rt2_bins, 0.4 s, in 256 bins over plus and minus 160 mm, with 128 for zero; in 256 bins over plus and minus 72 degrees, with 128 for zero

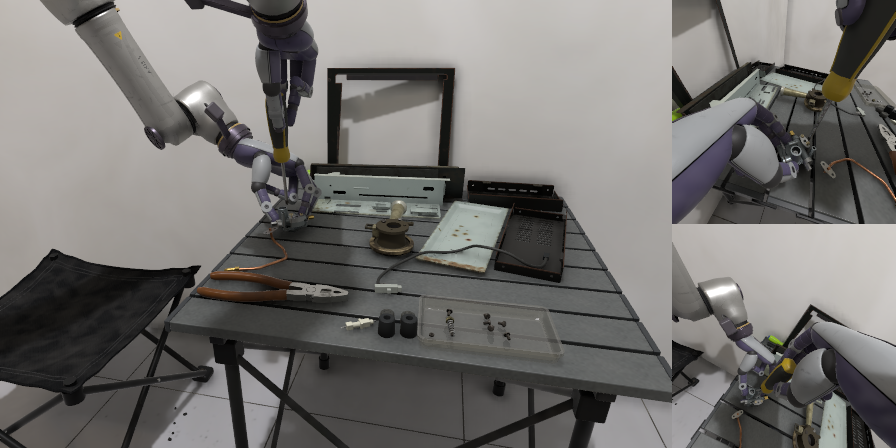R 570 30 194, 4 16 -99, 84 53 12, 14, tips 13 36 136, 24 69 138, 6 64 138, -11 28 71. L 602 62 23, -30 -55 -78, -88 48 0, 31, tips 17 -29 136, 24 -73 137, 6 -79 137, -11 -28 70. Camera 145 -487 320, 66 63 -40, 69 -72 -1

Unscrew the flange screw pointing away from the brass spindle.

0 130 127 128 132 132 77 254 129 127 129 128 128 128 128 128 128 128 128 128 128 128 128 128 128 128 218 128 128 128 128 128 128 128 128 127 128 128 128
